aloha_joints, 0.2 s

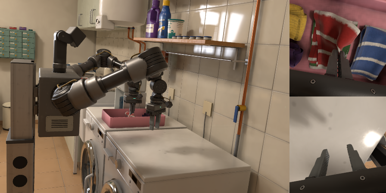R joints 123 22 -115 106 -70 26 48, 504 -168 973, 0 0 -100, -82 -58 0, 41. L joints 119 36 -124 99 -70 21 -120, 541 313 916, -1 0 -100, -100 -1 1, 4. Torso joints 636. Base. Camera -46 -1429 1375, 35 92 -18, 94 -34 8
[2.073, 0.622, -2.167, 1.727, -1.230, 0.360, -2.091, 0.03, 2.148, 0.377, -2.000, 1.858, -1.224, 0.453, 0.832, 0.37, 0.636, 0.000, 0.000, 0.000]

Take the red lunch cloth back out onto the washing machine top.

[2.095, 0.622, -2.162, 1.715, -1.242, 0.378, -2.103, 0.06, 2.148, 0.376, -1.999, 1.857, -1.225, 0.453, 0.832, 0.37, 0.635, 0.000, 0.000, 0.000]
